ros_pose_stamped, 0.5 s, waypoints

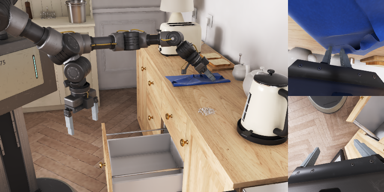R 457 12 913, 0 0 -100, 0 100 0, 110. L 638 769 880, 63 35 -70, -48 88 0, 26. Camera 1155 -630 1462, -51 75 -43, 83 56 0
right_pose: {position: {x: 0.4566, y: 0.0122, z: 0.9134}, orientation: {x: 0.000, y: 1.000, z: -0.001, w: 0.000}}
right_gripper: {position: 0.1100}
left_pose: {position: {x: 0.6382, y: 0.7691, z: 0.8795}, orientation: {x: -0.230, y: 0.892, z: 0.097, w: 0.377}}
left_gripper: {position: 0.0256}

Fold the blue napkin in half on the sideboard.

right_pose: {position: {x: 0.4572, y: 0.0120, z: 0.9135}, orientation: {x: 0.000, y: 1.000, z: 0.000, w: 0.000}}
left_pose: {position: {x: 0.6400, y: 0.7701, z: 0.8755}, orientation: {x: -0.230, y: 0.892, z: 0.097, w: 0.378}}
left_gripper: {position: 0.0109}
